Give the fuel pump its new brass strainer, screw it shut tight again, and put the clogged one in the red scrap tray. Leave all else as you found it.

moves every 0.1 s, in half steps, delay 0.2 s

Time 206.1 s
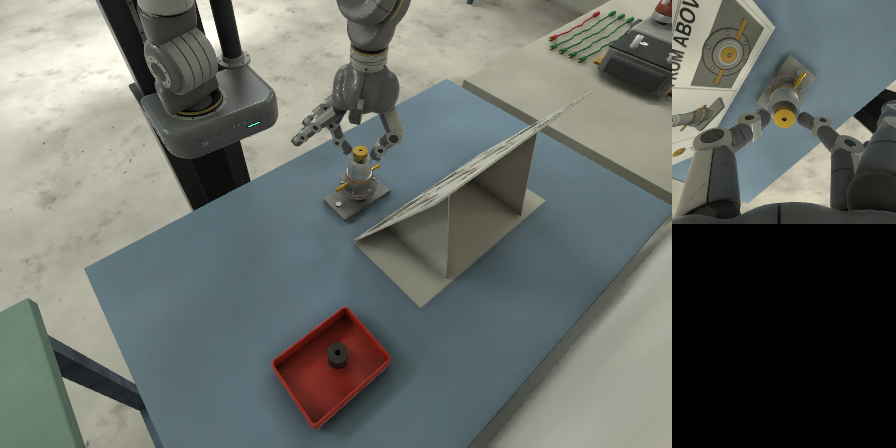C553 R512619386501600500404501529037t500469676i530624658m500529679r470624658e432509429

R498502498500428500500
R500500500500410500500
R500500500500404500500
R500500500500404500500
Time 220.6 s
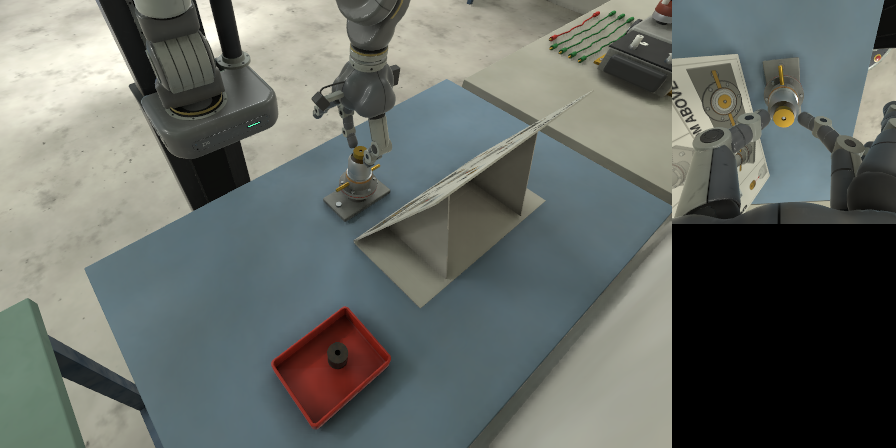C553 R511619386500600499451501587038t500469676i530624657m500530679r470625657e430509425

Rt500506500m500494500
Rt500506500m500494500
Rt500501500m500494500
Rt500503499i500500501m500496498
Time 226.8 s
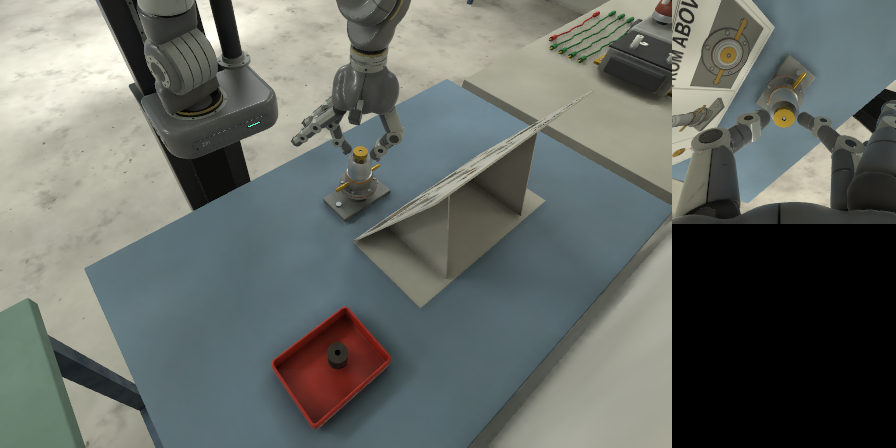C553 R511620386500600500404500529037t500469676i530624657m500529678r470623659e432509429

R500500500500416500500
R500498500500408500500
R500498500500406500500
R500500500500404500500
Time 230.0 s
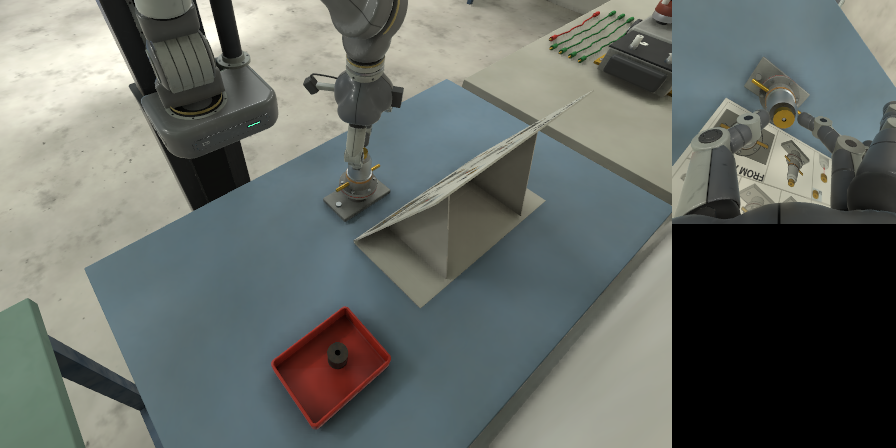C553 R511620386503600509527491596038t500468675i530624657m500529678r470622659e430509422

Rt500502500m500498500r500503498
Rt500504500m500496500
hold
Rt500504500m500496500
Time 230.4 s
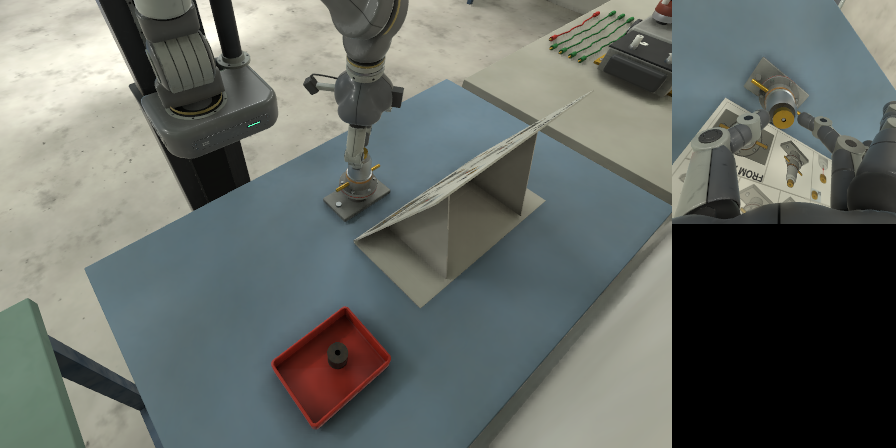C553 R511620386503600509526490596037t500469675i530624657m500529678r470623659e431509422

Rt500504500m500496500
Rt500504500m500496500
Rt500504500m500496500
Rt500499500m500496500
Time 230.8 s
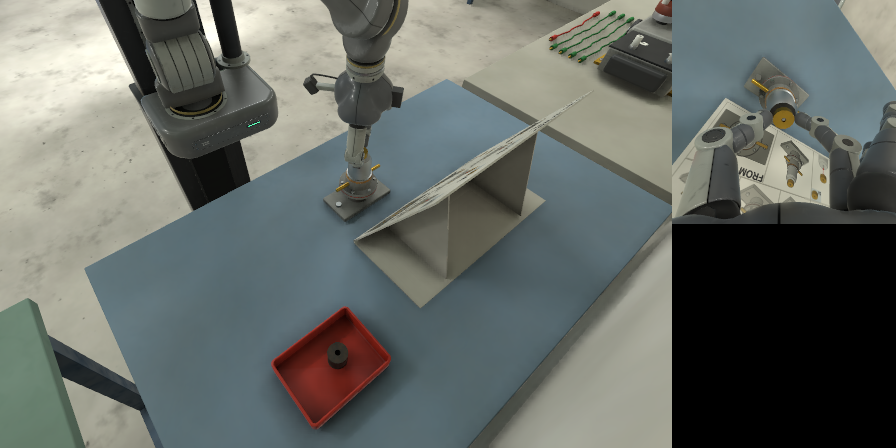C553 R511620386503600509527490596027t500473675i530624657m500524678r470625657e431509422

Rt500503499i500499501m500494498r500499501
Rt500509497i500494505m500486495r500493506
Rt500515495i500493506m500479491
Ri500492506m500480492r500492506
Rt500514495i500492506m500479492r500492506
Ri500492506r500492506
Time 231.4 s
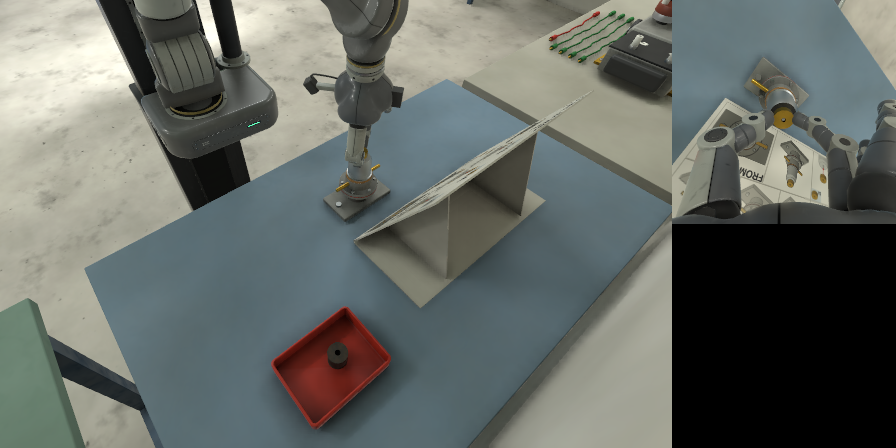C553 R511620386502600509527490596023t500475675i530619661m500521677r470619662e431509422

Ri500492505r500492505
Ri500492505r500492505
R500500500500506500500i500492505r500492505
R500500500500514500500i500492505r500492505
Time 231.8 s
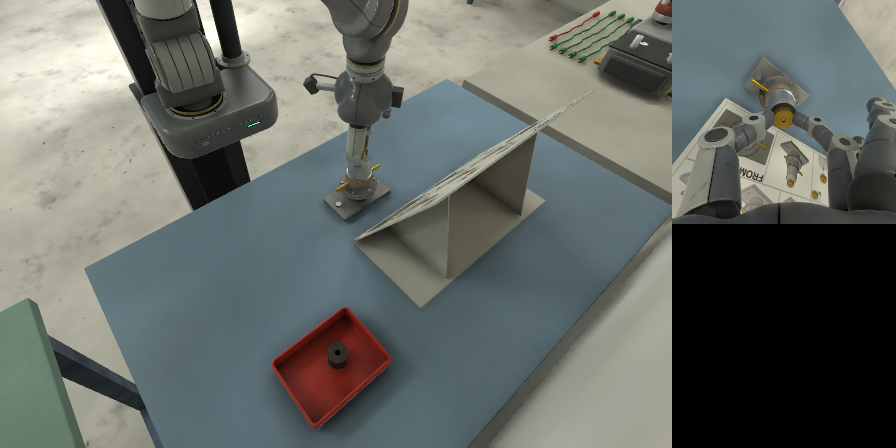C553 R511620386502600509527491596022t500476675i530610668m500521677r470610668e431509422

R500500500500524500500i500492505r500492505
R500500500500532500500i500491504r500492504
R498500500500536500500
R498500500500536500500
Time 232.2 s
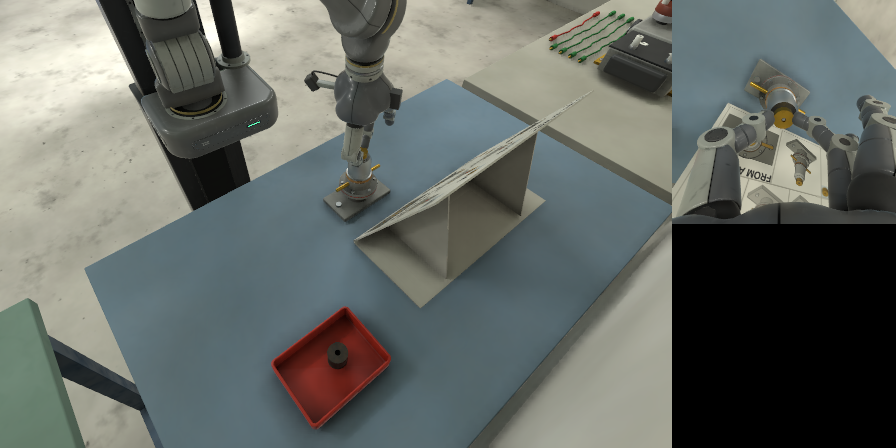C553 R511620386504600508540491591022t500476675i530601674m500521677r470600674e430509423

R498500500502536498500i500498501r500497501
R498500500502536498500
R500500500500536500500
R500500500500536500500
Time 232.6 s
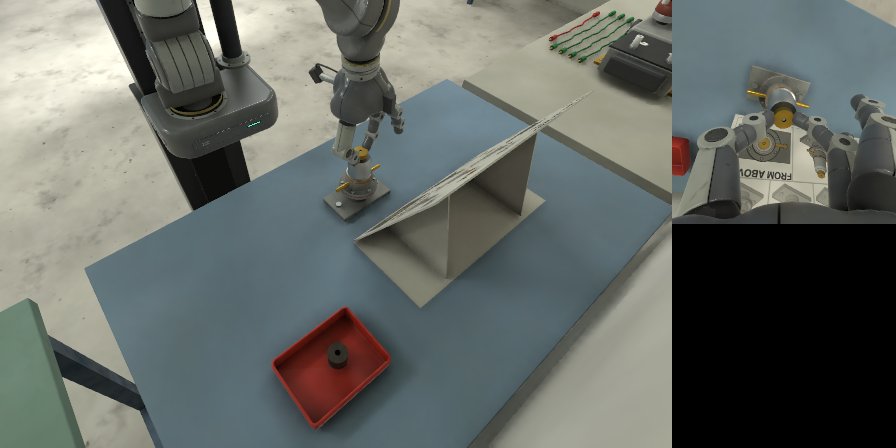C553 R510620386506600507560490579022t500476675i530595676m500521678r470596676e429509425

R500498500500536500500
R500498500500536500500
R500498500500536500500
R500498500500536500500
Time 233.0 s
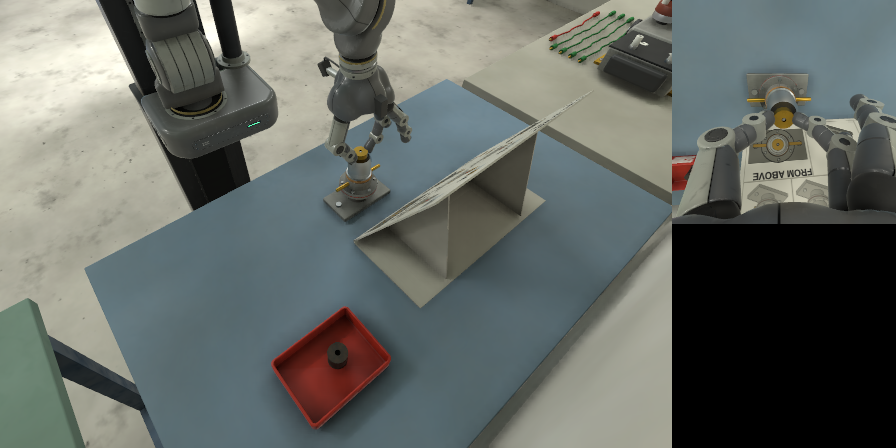C553 R510620386508600505582491556022t500476675i530594676m500521678r470594676e428508427

R500498500500536500500
R500498500500534500500
R500498500500534500500
R500498500500536498500
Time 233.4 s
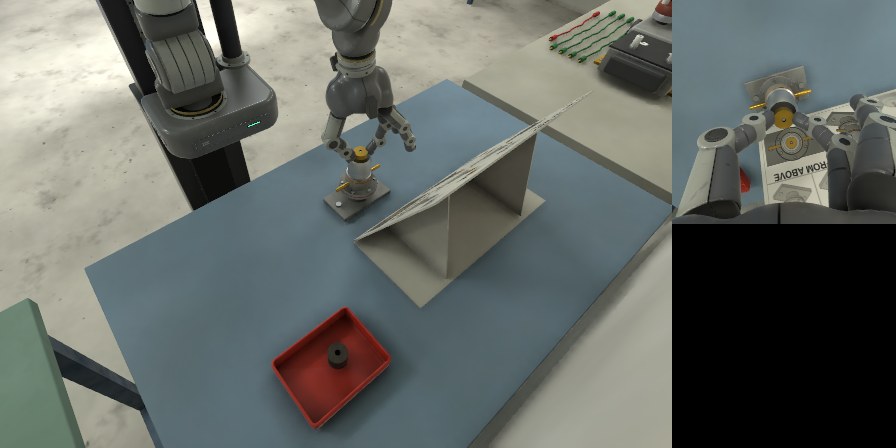C553 R510620387509600503593491535022t500476675i530594676m500521678r470594676e428508428

R500498500500536498500
R500500500500536500500
R500500500500536500500
R500500500500536500500
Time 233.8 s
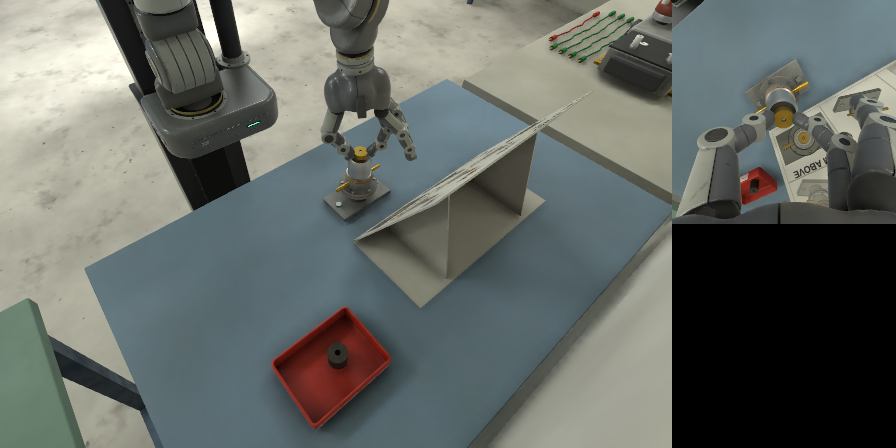C553 R510620387510600500599490508022t500476675i530594676m500521678r470594676e427508430

R500500500500536500500
R500500500500536498500
R500498500500536498500
R500498502500536500500
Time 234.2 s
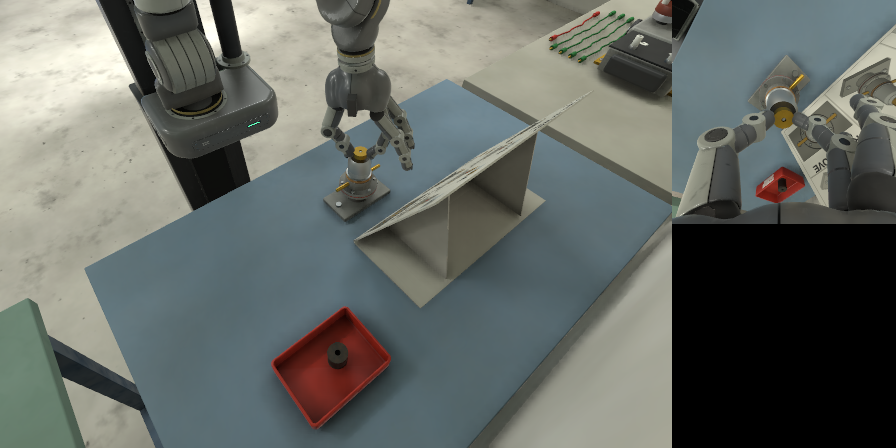C553 R510620387509600497597491477022t500476675i530594676m500521678r470594676e427508431

R500500500500536500500
R500500500500536500500
R500500502500536500500
R500500502500534500500
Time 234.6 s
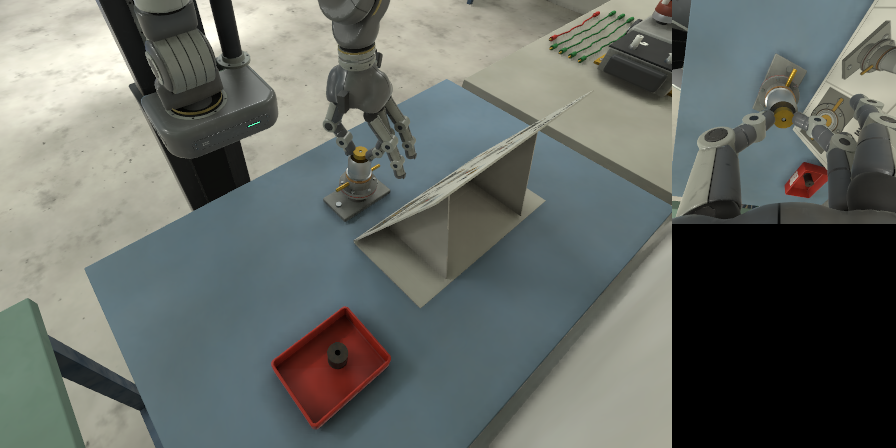C553 R511620387508600495587490451022t500476675i530594676m500521678r470594676e426508431

R500500502500536498500
R500500502500536498500
R500500502500536500500
R500500502500536500500
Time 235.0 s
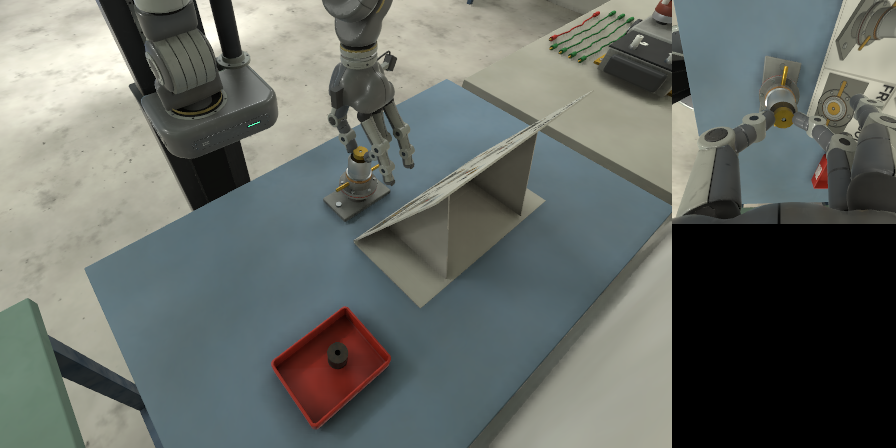C553 R511620387507600493572491431022t500476675i530594676m500521678r470594676e427508431

R500500502500536498500
R500500500500536498500
R500500500500536500500
R500500502498536500500
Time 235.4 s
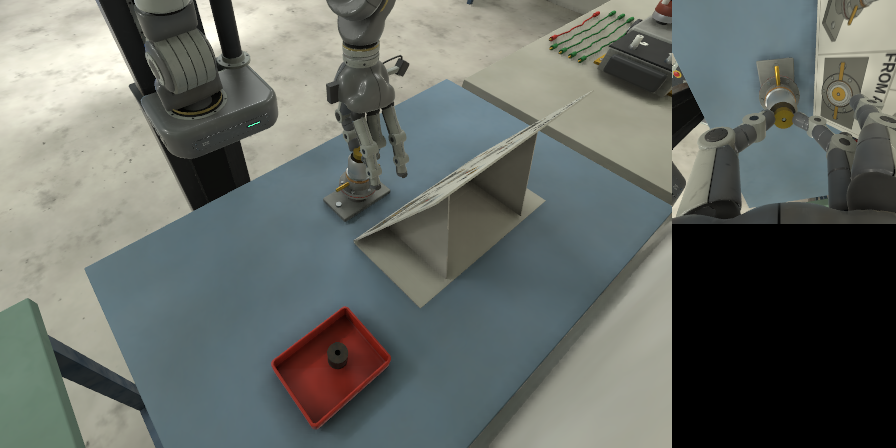C553 R511620387505600492547491412022t500476675i530594676m500521678r470594676e427508431

R502500502498530500500
R502500502500524500500
R500500500500522500500
R500500500500520500500
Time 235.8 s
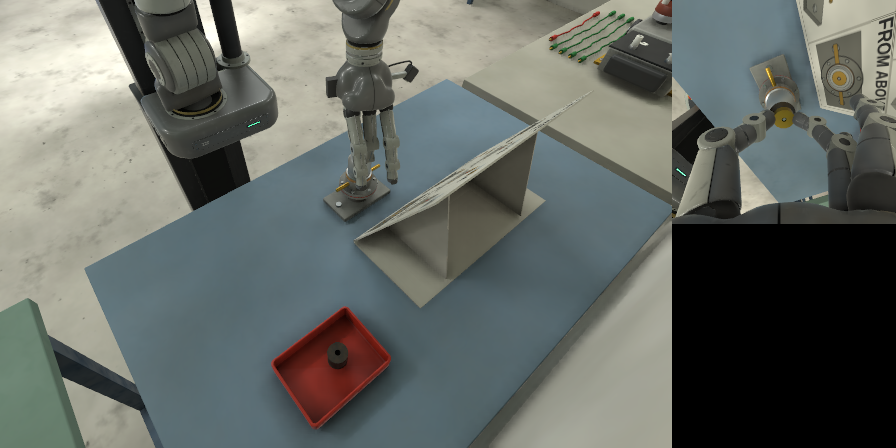C553 R511620387502600490525490404022t500476675i530594676m500521678r470594676e429508430

R500500502500518500500
R500500502500518498500
R500500502498514498500t500512496m500478490
R500500502498508500500
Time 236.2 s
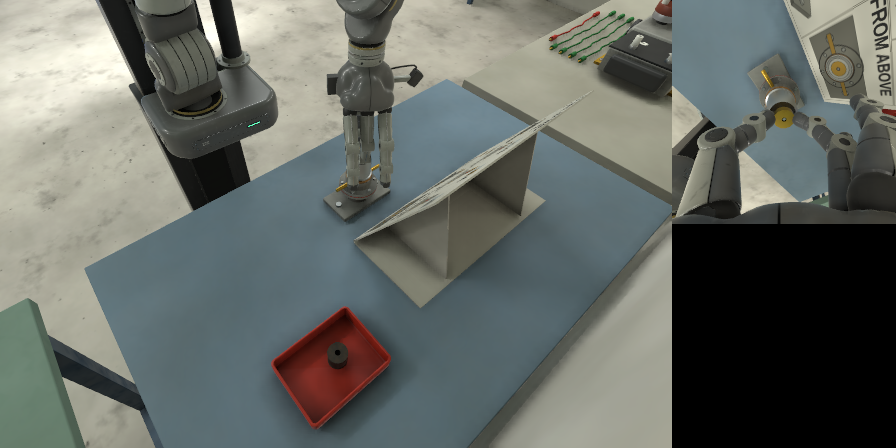C553 R511620387501600491510491401022t500476675i530594676m500521678r470594676e429508430

R500500500500506500500
R500500500500506500500
R500500502498506500500
R500500502498506500500
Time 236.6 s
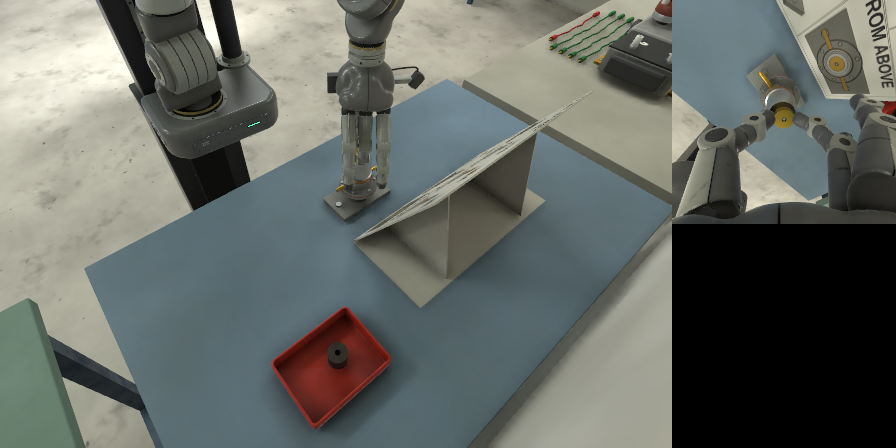C553 R511620387500600491503491400022t500476675i530594676m500521678r470594676e430508430

R500500502500506500500
R500500500500508500500
R500500500498508500500
R500500502498506498500
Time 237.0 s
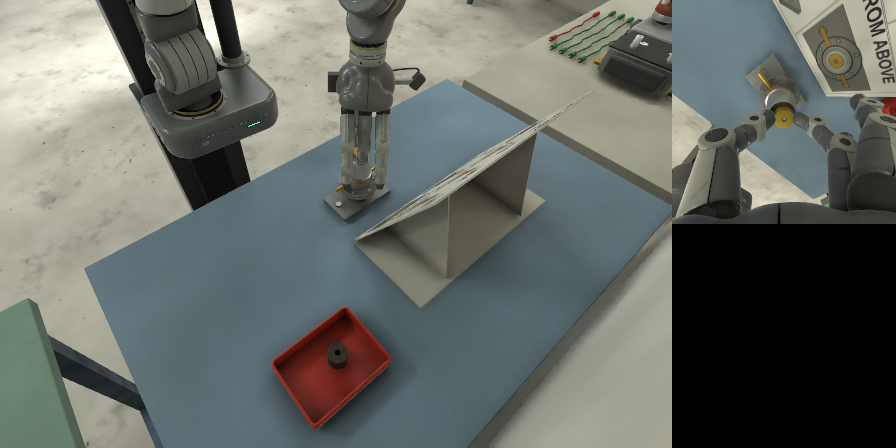C553 R511620387500600491499491400022t500476675i530594676m500522678r470594676e430508429

R500500502500506498500
R500500500500508500500
R500500500498508500500
R500500502498506500500
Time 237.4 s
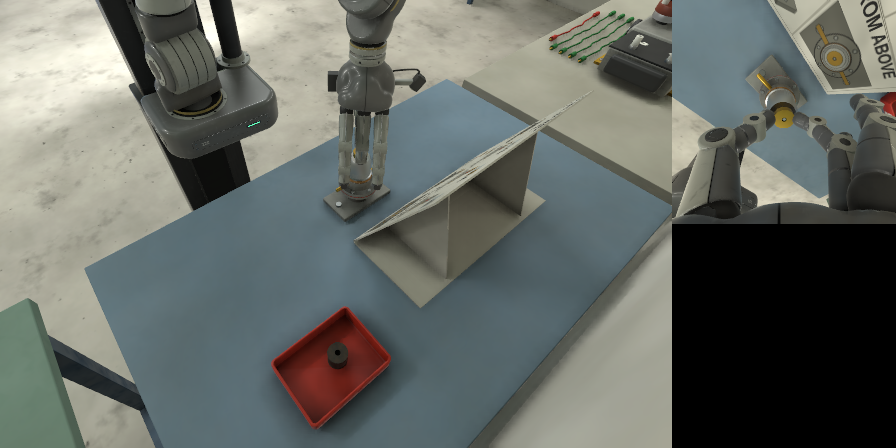C553 R511620387500600491494491401022t500476675i530594676m500522678r470594676e430508429

R500500502500506500500
R500500500500506500500
R500500500498506500500
R500500502498508500500
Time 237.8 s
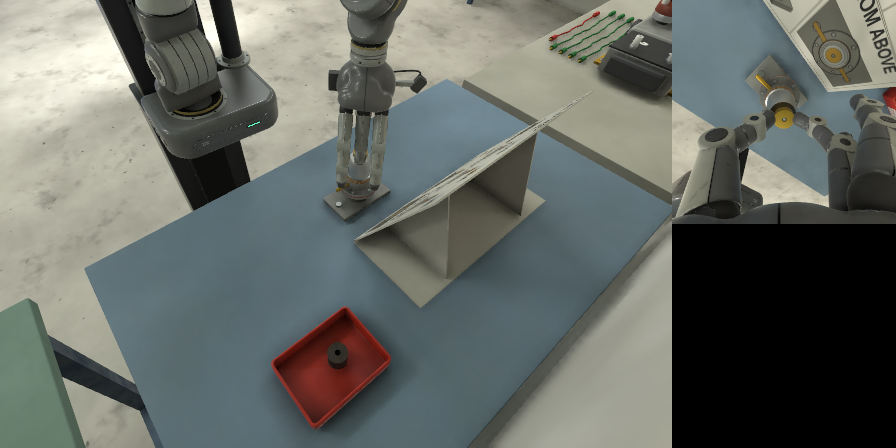C553 R511620387499600491489491401022t500476675i530594676m500522678r470594676e430508429

R500500500500512500500
R500500500500516500500
R500500500498518500500
R500500500498518500500
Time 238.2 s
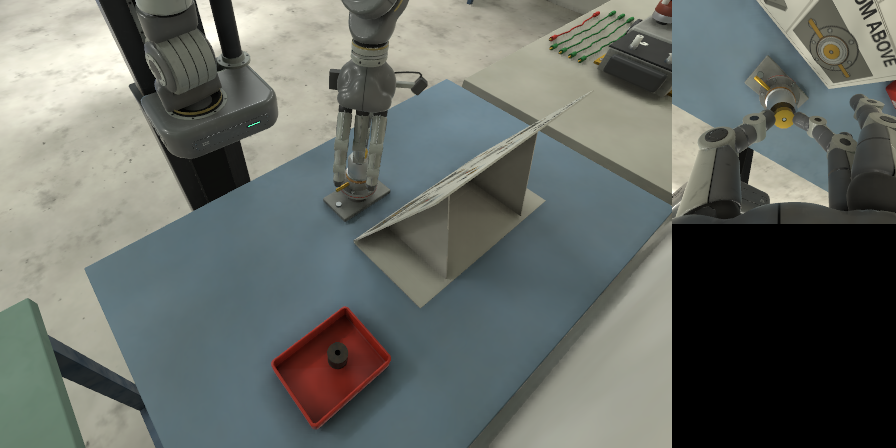C553 R511620387498600491484491402022t500476675i530594676m500522678r470594676e431508429

R500500500500518500500
R500500500500520500500
R500500500498516500500
R500500500498510500500
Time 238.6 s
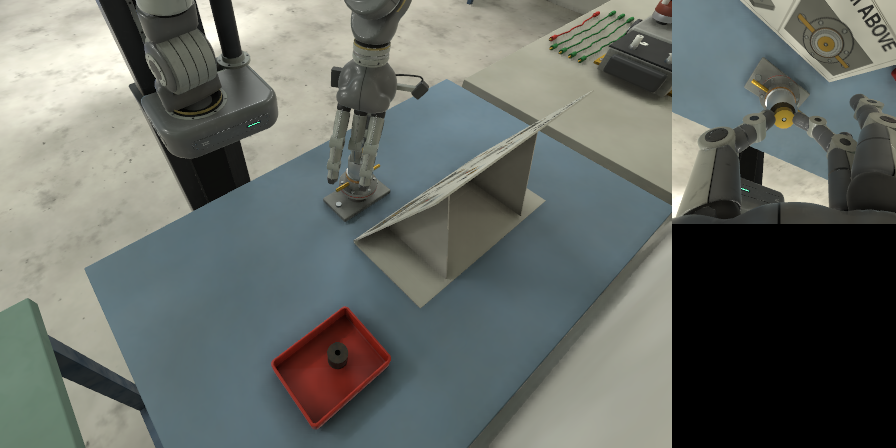C553 R511620387497600491469491405022t500476675i530594676m500522678r470594676e431509428

R500500500500506500500
R500500500500500500500
hold
hold
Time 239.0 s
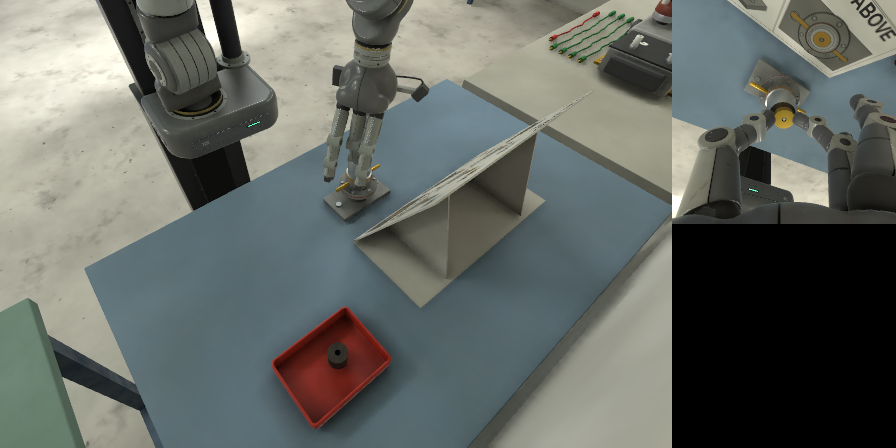C553 R511620387496600492463491407022t500476675i530594676m500522678r470594676e432509428

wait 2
R500500500500506500500
R500500500500510500500t500515495m500472488
R500500498500512498500t500516495m500471487
R500500498502512498500
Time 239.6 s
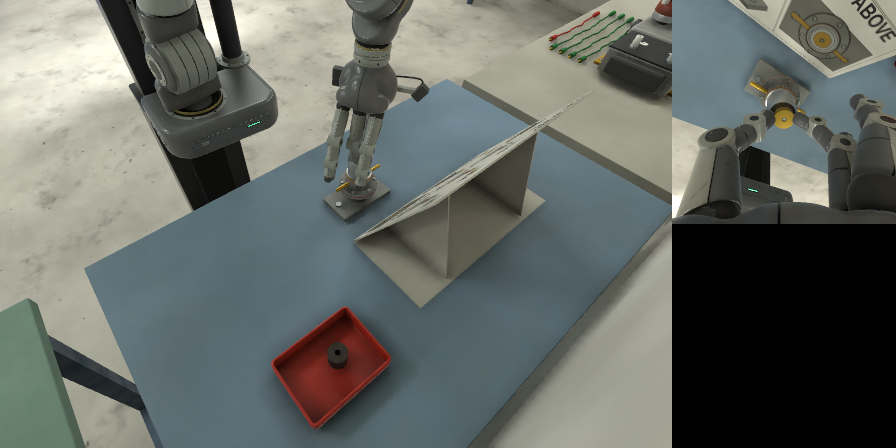C553 R511620387496600492463491408022t500476675i530594676m500522678r470594676e432509428

R500500500502512500500t500516494
R500500500500512500500
R500500500500512498500
R500500500502512498500
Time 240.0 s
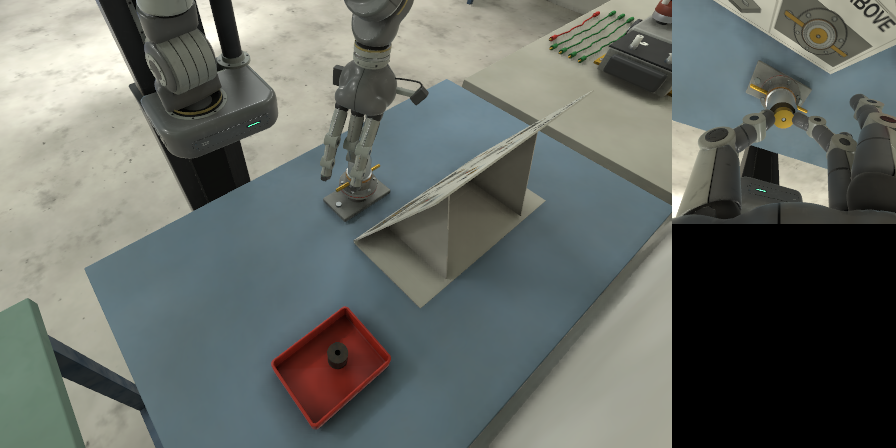C553 R511620387497600494456493411022t500476675i530594676m500521677r470594676e432509427

R500498500502514500500
R500498500500514500500
R500498500498512500500
R500500500498512500500
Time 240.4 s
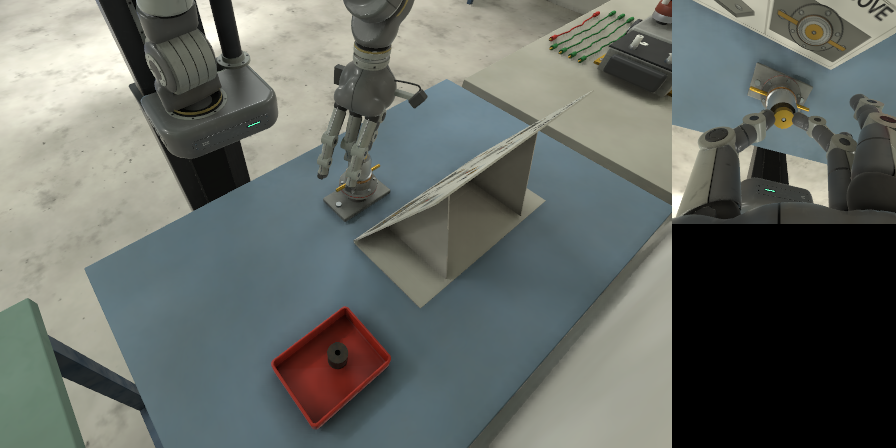C553 R511620387497600495447494415022t500476675i530594676m500521677r470594676e432509427

R500500500500512500500
R500500500500512500500
R500500500500512500500
R500500500500512500500
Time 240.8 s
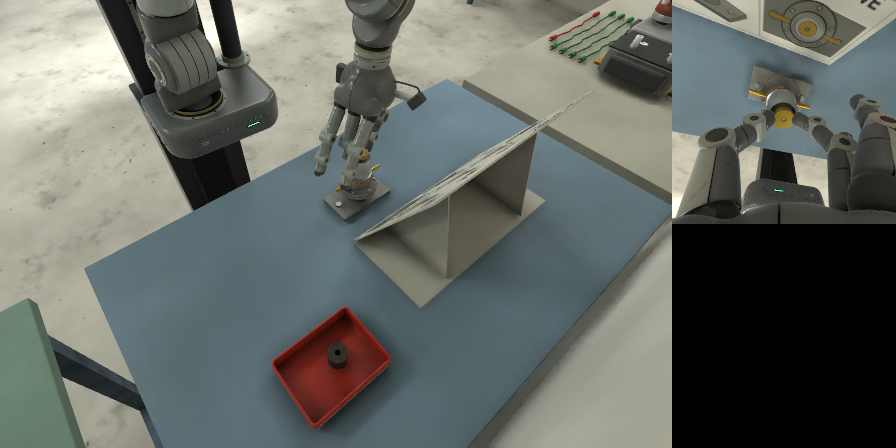C553 R511620387496600495441493420022t500476675i530594676m500521677r470594676e433509427

R500500500500514500500
R500498500500512500500
R500498500500508500500
R500498500500506500500
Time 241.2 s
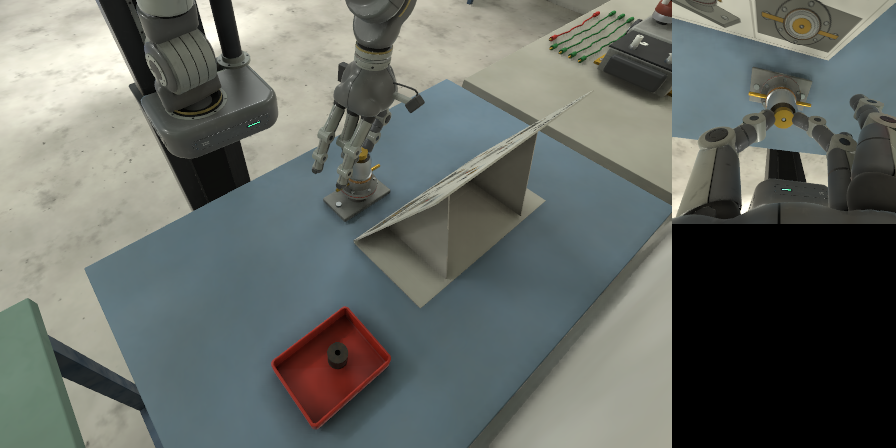C553 R512620387496600495433494426022t500476675i530594676m500521677r470594676e433509427

R500498500500506500500
R500498500500506500500
R500498500498506500500
hold
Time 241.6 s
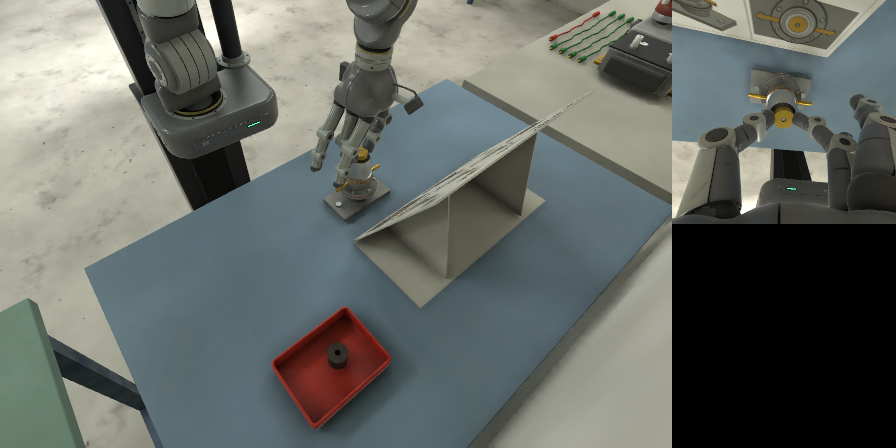C553 R512620387496600496430494429022t500476675i530594676m500521677r470594676e433509427

R500500500500504500500
R500500500500506500500
R500500500500506500500
R500500500500506500500
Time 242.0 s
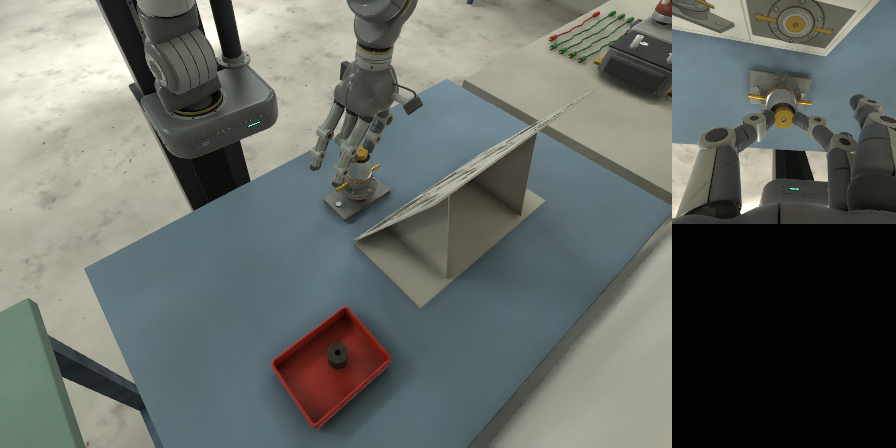C553 R512620387495600495428494431022t500476675i530594676m500521677r470594676e433509427

R500500500500506500500
R500500500500506500500
hold
R500500500500504500500
